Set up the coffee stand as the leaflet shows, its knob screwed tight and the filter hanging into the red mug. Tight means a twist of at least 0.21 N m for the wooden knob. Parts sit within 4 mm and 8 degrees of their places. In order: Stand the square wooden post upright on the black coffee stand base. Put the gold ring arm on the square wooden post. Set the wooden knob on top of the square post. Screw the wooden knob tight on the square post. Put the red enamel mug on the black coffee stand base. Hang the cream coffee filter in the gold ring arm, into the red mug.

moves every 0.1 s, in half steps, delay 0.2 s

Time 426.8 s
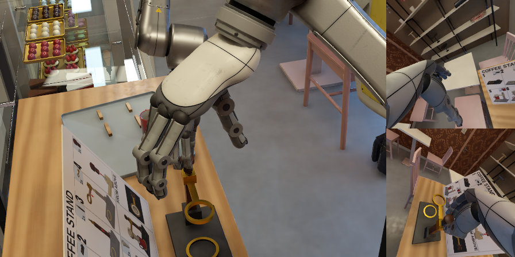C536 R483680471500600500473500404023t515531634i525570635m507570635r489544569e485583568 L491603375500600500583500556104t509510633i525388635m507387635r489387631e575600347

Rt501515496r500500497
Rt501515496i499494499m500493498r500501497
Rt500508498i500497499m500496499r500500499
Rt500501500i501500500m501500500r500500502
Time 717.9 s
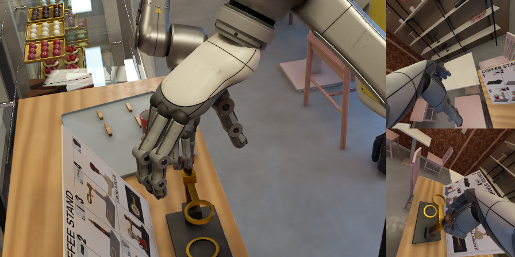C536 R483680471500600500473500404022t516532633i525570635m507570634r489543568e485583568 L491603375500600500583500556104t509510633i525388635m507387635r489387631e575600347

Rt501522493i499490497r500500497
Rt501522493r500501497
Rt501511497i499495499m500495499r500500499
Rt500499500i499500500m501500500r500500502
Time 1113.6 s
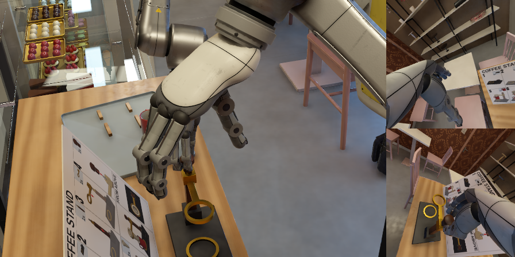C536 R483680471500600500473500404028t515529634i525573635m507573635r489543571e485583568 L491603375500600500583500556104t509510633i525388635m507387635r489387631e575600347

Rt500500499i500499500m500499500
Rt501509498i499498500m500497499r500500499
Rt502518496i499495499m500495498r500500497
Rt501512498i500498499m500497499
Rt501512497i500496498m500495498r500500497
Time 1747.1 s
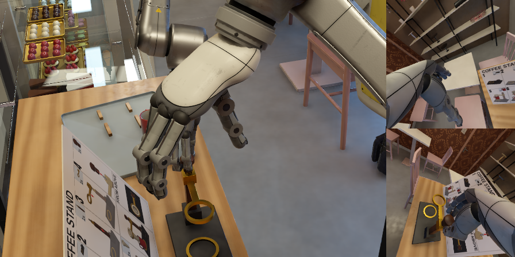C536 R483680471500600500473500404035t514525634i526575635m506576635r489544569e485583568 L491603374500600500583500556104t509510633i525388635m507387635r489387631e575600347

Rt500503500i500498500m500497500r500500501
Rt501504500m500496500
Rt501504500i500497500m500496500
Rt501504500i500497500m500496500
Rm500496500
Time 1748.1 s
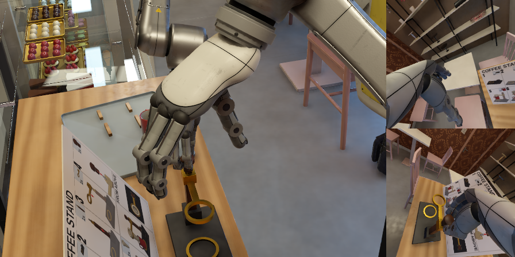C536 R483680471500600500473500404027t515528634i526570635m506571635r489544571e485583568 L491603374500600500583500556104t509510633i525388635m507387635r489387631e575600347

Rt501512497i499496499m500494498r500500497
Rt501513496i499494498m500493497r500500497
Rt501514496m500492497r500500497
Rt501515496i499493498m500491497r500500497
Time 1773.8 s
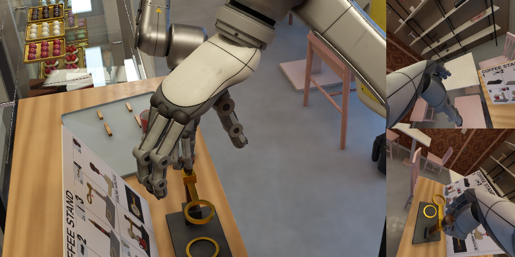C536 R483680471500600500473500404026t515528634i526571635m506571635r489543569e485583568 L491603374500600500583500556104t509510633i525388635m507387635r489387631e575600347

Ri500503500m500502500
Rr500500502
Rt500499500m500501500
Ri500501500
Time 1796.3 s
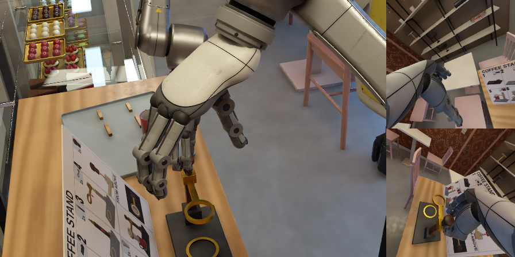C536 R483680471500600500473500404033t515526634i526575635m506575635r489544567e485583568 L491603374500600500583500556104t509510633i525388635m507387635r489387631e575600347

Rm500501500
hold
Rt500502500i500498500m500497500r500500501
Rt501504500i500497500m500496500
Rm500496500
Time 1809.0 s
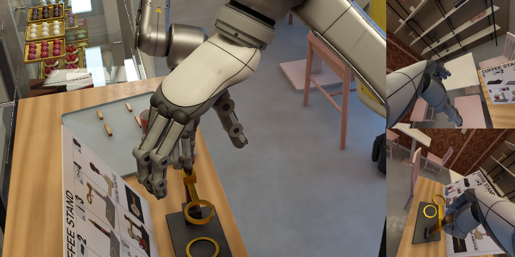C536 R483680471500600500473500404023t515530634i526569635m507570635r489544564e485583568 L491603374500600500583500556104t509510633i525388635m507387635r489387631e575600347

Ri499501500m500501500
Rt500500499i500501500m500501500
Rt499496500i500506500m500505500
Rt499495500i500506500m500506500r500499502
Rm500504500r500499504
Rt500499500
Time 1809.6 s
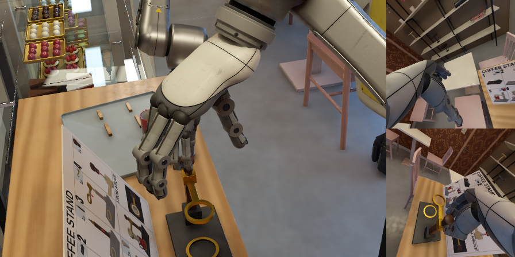C536 R483680471500600500473500404033t515526634i526575636m507575635r489544567e485583568 L491603374500600500583500556104t509510633i525388635m507387635r489387631e575600347

Rr500500503
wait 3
Rt500502501i500496500m500497501
Rt501503501i500495500m500496501
Rt501504500i500495500m500495500
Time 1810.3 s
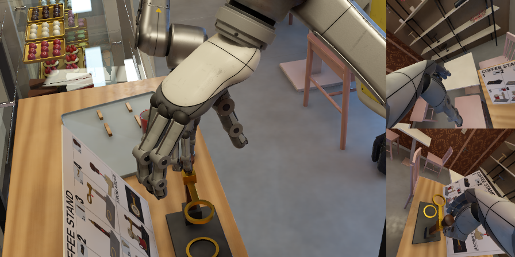C536 R483680471500600500473500404035t514525634i525576636m507576635r489543571e485583568 L491603374500600500583500556104t509510633i525388635m507387635r489387631e575600347

Rt501505500i500495500m500495500
Rt500503499i500498499m500498499
Rt501510498i500495499m500495498r500501498
Rt502519494i499492497m500491496r500500497
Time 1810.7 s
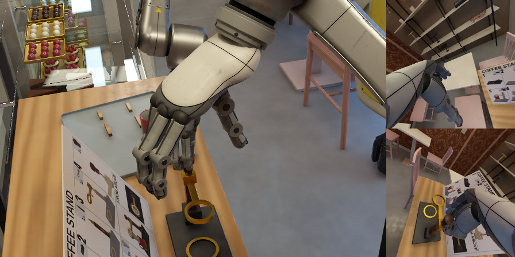C536 R483680471500600500473500404026t515529634i525570636m507571636r489543571e485583568 L491603375500600500583500556104t509510633i525388635m507387635r489387631e575600347

Rt502523493i498490497m499489496r500500497
Rt502522493i498490497r500500497
Rt502522493i498489497m499489496r500500497
Rt502521493i499490497m500490496r500500497
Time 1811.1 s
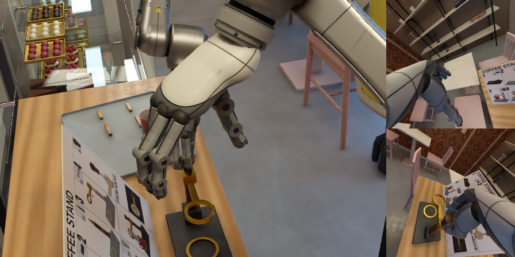C536 R483680471500600500473500404022t515531634i525569635m507569635r489543568e485583568 L491603375500600500583500556104t509510633i525388635m507387635r489387631e575600347

Rt501520493r500500497
Rt501519494i499491497m500491496r500501497
Rt500510498i499496499m500496499r500500499
Rt500500501i499500500m499500500r500500502
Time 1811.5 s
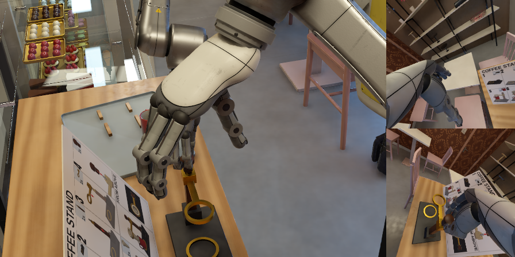C536 R483680471500600500473500404022t515531634i526569635m507569635r489544564e485583568 L491603375500600500583500556104t509510633i525388635m507387635r489387631e575600347

Rt500499500i500501500
Ri500501500m500501500
Rt500500499i500501500
Ri500501500m501502500
Rt499496500i500505500m500506500
Rt499495500i500505500m500506500r500499503
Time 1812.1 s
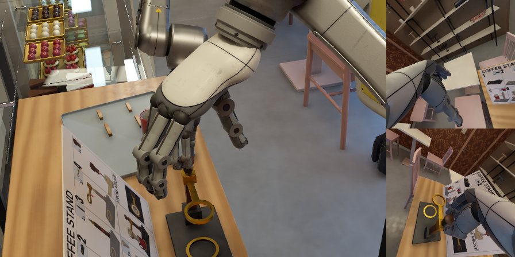C536 R483680471500600500473500404026t515529634i525571635m506571635r489544566e485583568 L491603374500600500583500556104t509510633i525388635m507387635r489387631e575600347

Rm500504500r500499504
Rt500499500i500502500r500500504
Rr500500503
hold
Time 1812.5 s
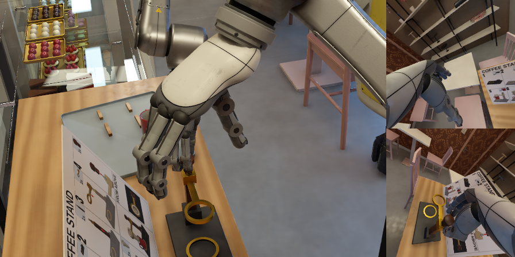C536 R483680471500600500473500404036t514524634i525576635m506577635r489543569e485583568 L491603374500600500583500556104t509510633i525388635m507387635r489387631e575600347

Rr500500501
hold
Rt500503500i500497500m500497500
Rt501504500i500496500m500495500
Ri500496500
Rt500503500i500496500m500495500
Rt500503500i500496500
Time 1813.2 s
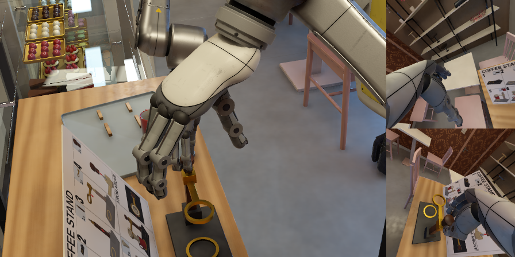C536 R483680471500600500473500404029t515528634i525573635m506573635r489543571e485583568 L491603374500600500583500556104t509510633i525388635m507387635r489387631e575600347

hold
Rt500504499i500499500m500498499
Rt501513496i499495498m500494497r500501497
Rt502521494i499491497m500490496r500500497
Rt502522493i499490497m500489496r500500497
Rt502522493i499489497m500489496r500500497
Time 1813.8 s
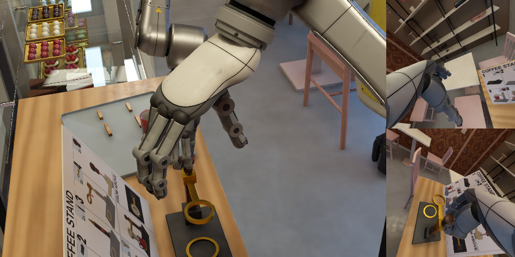C536 R483680471500600500473500404023t515531633i525569635m506570635r489544570e485583568 L491603374500600500583500556104t509510633i525388635m507387635r489387631e575600347

Rt502522493m500488496r500500497
Rt502521494i498490497m499489496r500500497
Rt501520494i498491497r500501497
Rt501518495i498492498m499491497r500501497
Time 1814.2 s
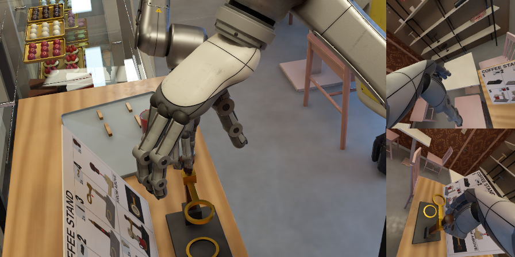C536 R483680471500600500473500404021t515531634i526568635m507569635r489544566e485583568 L491603375500600500583500556104t509510633i525388635m507387635r489387631e575600347

Rt501509498i499496499m500495498r500500499
Rt500500499i501500500m501500500r500499502
Rt500499500m501501500
Ri500501500
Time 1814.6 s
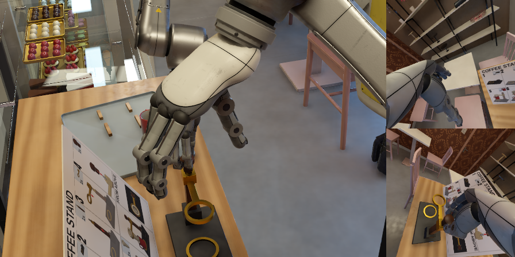C536 R483680471500600500473500404022t515531634i526569635m506569635r489544563e485583568 L491603374500600500583500556104t509510633i525388635m507387635r489387631e575600347

Rm500501500
Rt500500499i500502500m500501500
Rt499496500i500505500m500506500
Rt499495500i500505500m500507500r500500503
Ri500504500m500505500r500500504
Rt500499500i500502500r500500505
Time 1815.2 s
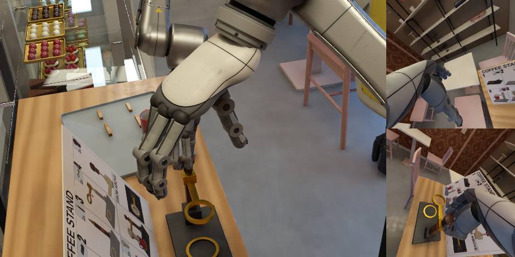C536 R483680471500600500473500404031t515527634i526573635m507574635r489543565e485583568 L491603375500600500583500556104t509510633i525388635m507387635r489387631e575600347

hold
hold
Rr500500501
hold
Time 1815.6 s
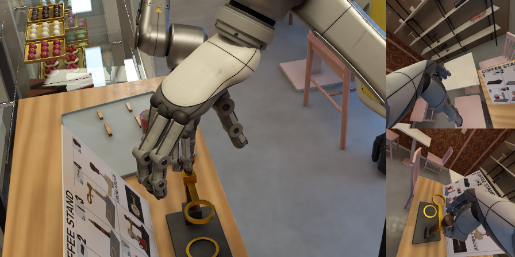C536 R483680471500600500473500404036t514525634i526576635m507577635r489543571e485583568 L491603375500600500583500556104t509510633i525388635m507387635r489387631e575600347

Rt500503501i499497500m500496500
Rt501504501i499496500m500495500
Ri500496500m500495500
Rt501505500i500496500m500495500
Rt500504499i500499500m500498499
Rt501511497i499496499m500495498r500500498
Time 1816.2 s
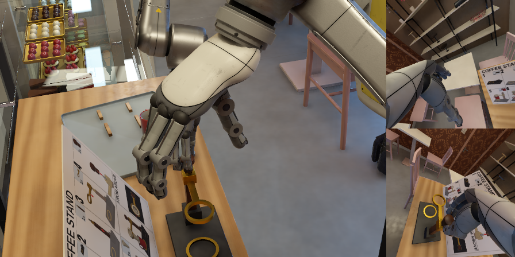C536 R483680471500600500473500404028t515528635i526572635m507572635r489543571e485583568 L491603374500600500583500556104t509510633i525388635m507387635r489387631e575600347

Rt502519494i499492497m500492496r500500497
Rt502523492i499490497m499489496r500500497
Rt502522493i499490497r500500497
Rt502522493r500500497
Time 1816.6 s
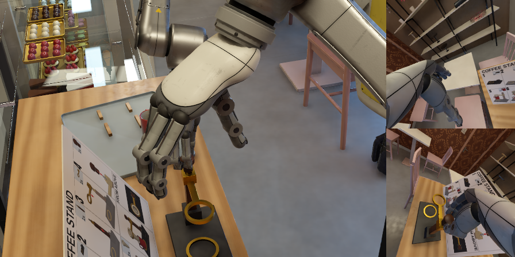C536 R483680471500600500473500404022t515532634i525570635m507570635r489543569e485583568 L491603375500600500583500556104t509510633i525388635m507387635r489387631e575600347

Rt502522493r500500497
Rt501522493r500500497
Rt501521494m500491497r500501497
Rt501511497i499495499m500495498r500500499
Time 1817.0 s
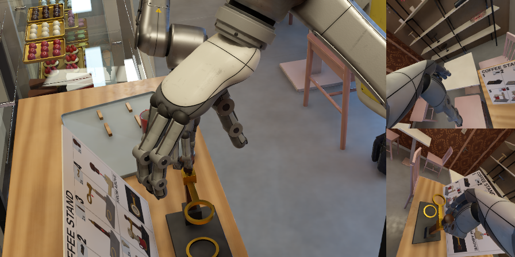C536 R483680471500600500473500404021t516532634i526569635m506569635r489543565e485583568 L491603375500600500583500556104t509510633i525388635m507387635r489387631e575600347

Rt500500499i500499500m500499500r500500502
Rt500499500i500501500m500501500
hold
Rt500501500i500502500m500501500
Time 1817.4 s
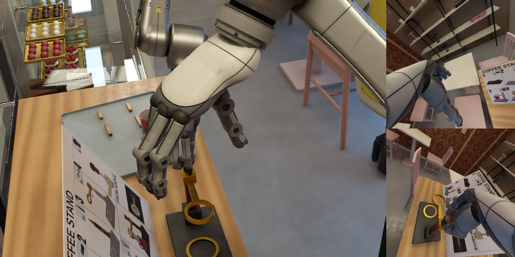C536 R483680471500600500473500404024t515530634i526570635m506570635r489544565e485583568 L491603374500600500583500556104t509510633i525388635m507387635r489387631e576600347

Rt500500499m500502500
Rt500497500i500504500m500505500
Rt499496500i500503500
Rt500497500i500502500m500502500
Ri500501500m500501500r500500502
Rt500499500i500501500r500500504
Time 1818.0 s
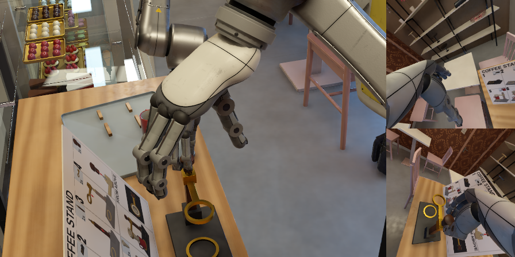C536 R483680471500600500473500404031t515527634i526574635m506575635r489544566e485583568 L491603374500600500583500556104t509510633i525388635m507387635r489387631e575600347

Ri500502500m501501500r500500504
Rr500500503
hold
Rt500503500i500498500m500497500r500500501
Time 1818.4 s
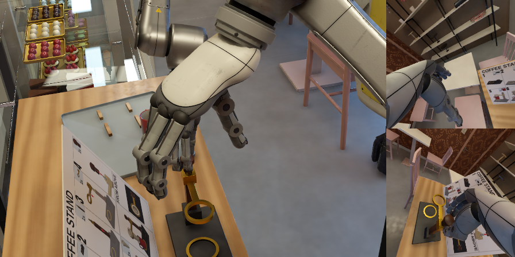C536 R483680471500600500473500404035t514525634i526576635m507576635r489544570e485583568 L491603375500600500583500556104t509510633i525388635m507387635r489387631e575600347

Rt501505500i500497500m500496500r500500501
Rm500496500
Rt501504500i500497500m500496500
Rt500500501i500497500m500496500
Rt500498500i500497500
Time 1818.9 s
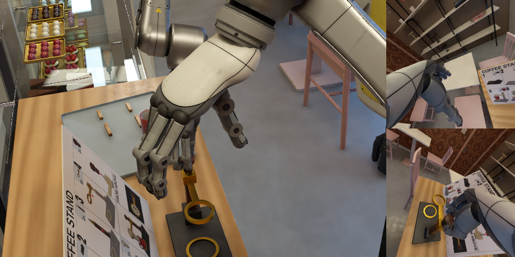C536 R483680471500600500473500404028t515529634i526573635m507572635r489544571e485583568 L491603375500600500583500556104t509510633i525388635m507387635r489387631e575600347

Ri500497501m500501500
Rt501508498i499499500m500497499r500500499
Rt501513497i499498499m500495498r500500497
Rt501513497i499498498
Rt501513497i500495499m499494498r500500497
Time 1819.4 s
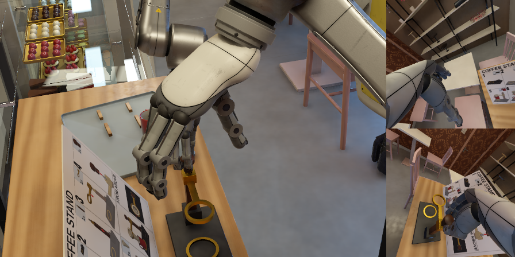C536 R483680471500600500473500404024t515530634i525570635m507570635r489544570e485583568 L491603374500600500583500556104t509510633i525388635m507387635r489387631e575600347

Rt500506499i500498500m500497499r500500499
Rt500499500i500500501m501500500r500500502
Ri500501500m500501500
Rt500499500i500501500m500501500
Rt500499500i500502500m500501500
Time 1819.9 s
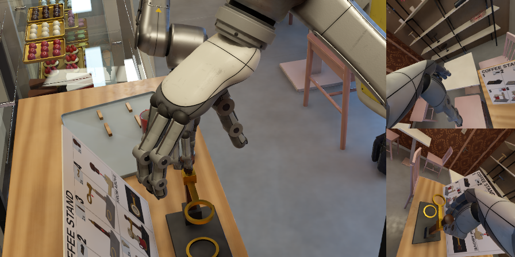C536 R483680471500600500473500404025t515530634i525571635m507570635r489544569e485583568 L491603375500600500583500556104t509510633i525388635m507387635r489387631e575600347

Rt500499500m500502500
Rt499496500i500504500m500503500
Rm500503500
Rt500498500m500504500
Ri500502500r500500501
hold
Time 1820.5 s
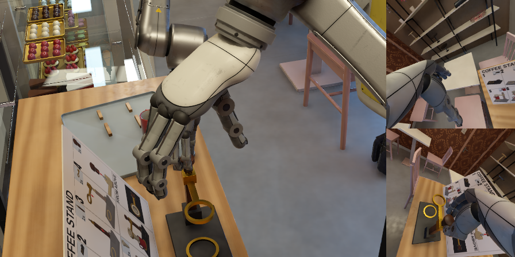C536 R483680471500600500473500404033t514525634i525575635m507574635r489544570e485583568 L491603374500600500583500556104t509510633i525388635m507387635r489387631e575600347

hold
Rt500499500
hold
Rt500503500i500497500m500496500
Rt501504500i500495500m500495500
Rm500495500
Rt500503500i500495500m500495500
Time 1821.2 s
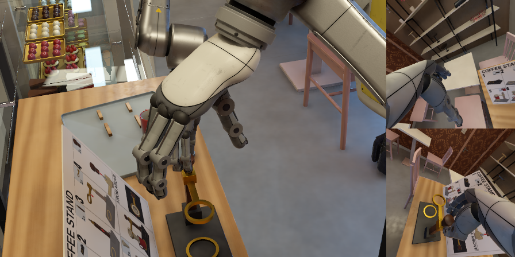C536 R483680471500600500473500404033t515526634i526575635m507575635r489544571e485583568 L491603374500600500583500556104t509510633i525388635m507387635r489387631e575600347

Rt500503500
Rt500499500i500499500m500499500
Rt500506499i500498499m499497499r500500499
Rt501512497i499495498m499494497r500500497
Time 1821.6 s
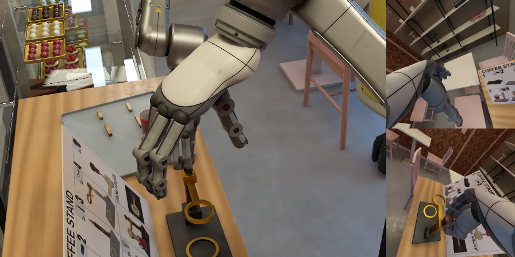C536 R483680471500600500473500404026t515529634i526570635m507570636r489544571e485583568 L491603374500600500583500556104t509510633i525388635m507387635r489387631e575600347

Rt501517496i499493498m499492497
Rt501516495i499493498m500493497r500500497
Rt501516495i499492498m500492497r500500497
Rt501515496r500500497
Rt501514496r500500497
Rt500514496r500501497
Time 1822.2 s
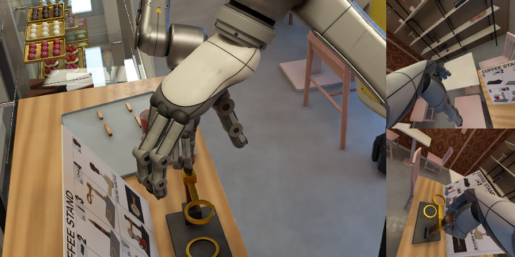C536 R483680471500600500473500404022t515531633i526569635m506569635r489544567e485583568 L491603375500600500583500556104t509510633i525388635m507387635r489387631e575600347

Rt500514496i499493498r500501497
Rt500507498i499497499m500496499r500500499
Rt500501500i500501500m500500501r500499502
Rt500499500m500501500
Ri500501500
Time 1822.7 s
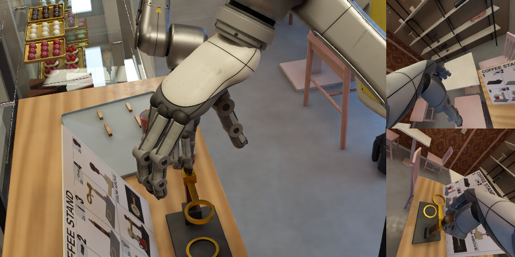C536 R483680471500600500473500404025t515529634i526570635m506570635r489544565e485583568 L491603374500600500583500556104t509510633i525388635m507387635r489387631e575600347

Ri500501500m500501499
Rt500499500i500501500m500501500
Rt499496500i500504500m500505500
Rm500504500
Ri500504500m500504500r500500501
Rt500499500m500502500r500500503
Ri500502500r500500505
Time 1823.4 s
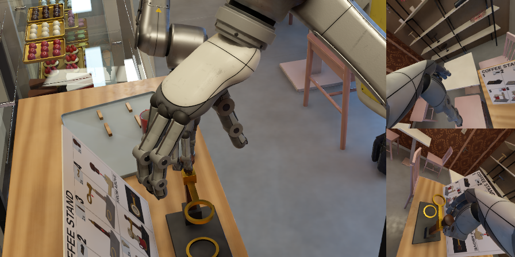C536 R483680471500600500473500404034t514525634i526574635m506575635r489544565e485583568 L491603374500600500583500556104t509510633i525388635m507387635r489387631e575600347

hold
Rr500500503
hold
Rt500503500i500498500m500497500r500500501
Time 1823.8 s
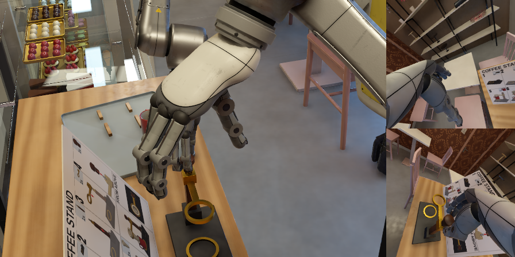C536 R483680471500600500473500404035t514525634i526576635m506576635r489543571e485583568 L491603374500600500583500556104t509510633i525388635m507387635r489387631e575600347

Rt501504500i500496500m500496500
Rm500496500
Rt500503500i500496500m500496500
Rt500503500i500496500m500496500
hold
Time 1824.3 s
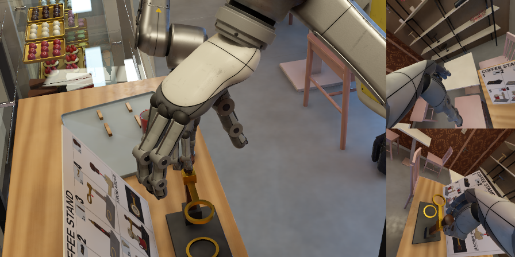C536 R483680471500600500473500404028t515528634i526573635m506572635r489543571e485583568 L491603375500600500583500556104t509510633i525388635m507387635r489387631e575600347

Rt500504499i500499500m500499499
Rt501511497i499497499m500495498r500500497
Rt501519494i499493497m500492496
Rt501519494i499492497m500491496r500500497
Rt501519494i499491497m500490496r500500497
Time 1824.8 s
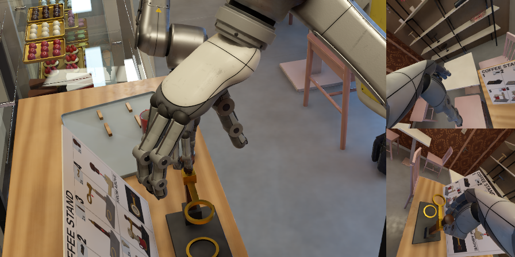C536 R483680471500600500473500404023t515531634i525570635m507570635r489544570e485583568 L491603375500600500583500556104t509510633i525388635m507387635r489387631e575600347

Rt501519495r500500497
Rt501519495i498491498r500500497
Rt501519495r500501497
Rt501519494r500501497
Rt500510498i500496499m500495499r500500499
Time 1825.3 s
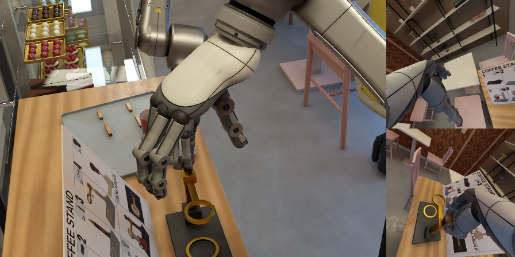C536 R483680471500600500473500404022t515532634i526569635m507569634r489544565e485583568 L491603375500600500583500556104t509510633i525388635m507387635r489387631e575600347

Rt500500499i501500500m500499500r500499502
Rt500499500i500501500m500501500
hold
Rt500501500i500501500m500501500
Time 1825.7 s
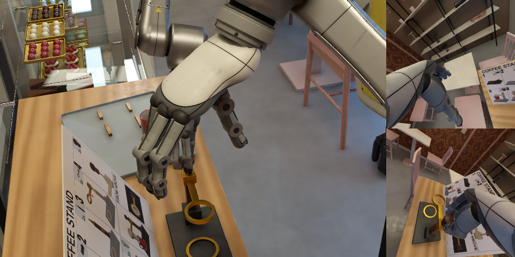C536 R483680471500600500473500404024t515530634i526570635m507570635r489544564e485583568 L491603375500600500583500556104t509510633i525388635m507387635r489387631e575600347

Rt500500499i500502500m500501500
Rt500497500i500504500m500505500
Rt499496500i500503500
Rm500503500
Ri500501500m500501500r500500503
Ri500502500m500501500r500500504
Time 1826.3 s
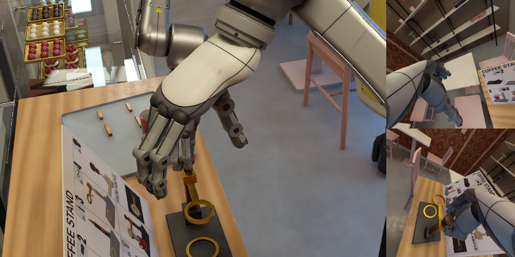C536 R483680471500600500473500404033t515526634i526574635m507575635r489543565e485583568 L491603374500600500583500556104t509510633i525388635m507387635r489387631e575600347

Rr500500504
Rr500500503
Ri500501500r500500502
Rt500503500i500497500m500497500
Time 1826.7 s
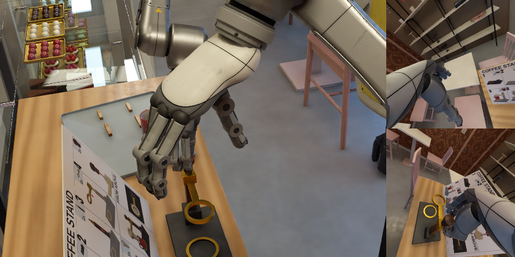C536 R483680471500600500473500404035t514525634i526576635m507576635r489543570e485583568 L491603375500600500583500556104t509510633i525388635m507387635r489387631e575600347

Rt501504500i500496500m500496500r500500501
Rm500496500
Rt500503500i500496500m500496500
Rt500503500i500496500m500496500
hold
